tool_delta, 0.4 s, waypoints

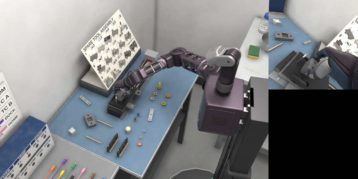R -105 1433 1215, -2 100 -1, -88 -1 48, 31, tips 13 19 104, 18 62 105, 4 62 105, -10 57 102, -23 58 91. Base. Camera 2391, -1 75 66, 100 2 0

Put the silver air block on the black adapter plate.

R498500502500499498485t502521494i499487497m500492498r500500500l500500500 B500500500
